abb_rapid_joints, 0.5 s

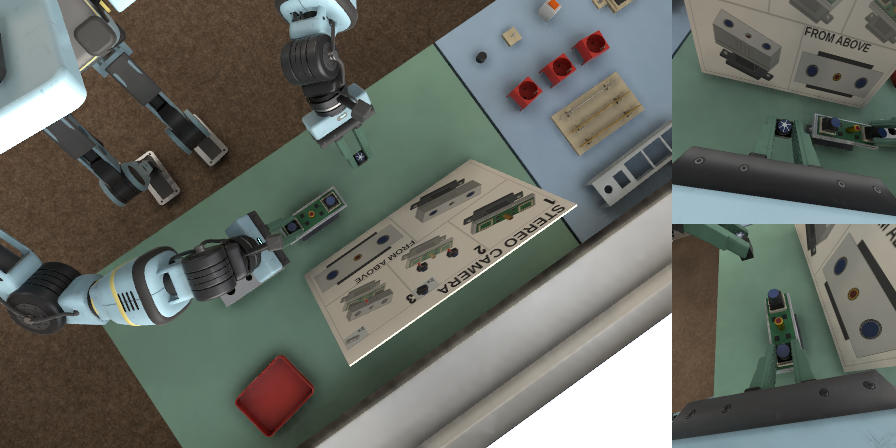R joints 97 -2 -61 74 -109 68 -22, 552 178 79, 6 67 -74, 100 -9 0, 21. L joints 77 77 -44 128 53 -64 -134, 535 359 113, 69 -7 -72, -10 -100 0, 23. Torso joints 330. Base. Camera 650 206 992, -5 4 -100, 65 76 0
T_ROB_R: MoveAbsJ [97.1,-1.7,-61.4,73.6,-108.6,68.3,-21.8], vmax, fine, tool0;
T_ROB_R: g_MoveTo 20.6;
T_ROB_L: MoveAbsJ [77.3,77.3,-44.3,127.6,53.4,-63.8,-133.9], vmax, fine, tool0;
T_ROB_L: g_MoveTo 22.6;
Set_torso [329.9];
Set_base [0.0,0.0,0.0];

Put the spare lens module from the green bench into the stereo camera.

T_ROB_R: MoveAbsJ [97.2,-1.6,-61.6,73.9,-109.0,68.3,-21.5], vmax, fine, tool0;
T_ROB_R: g_MoveTo 39.6;
T_ROB_L: g_MoveTo 0.1;
Set_base [0.0,0.1,0.0];
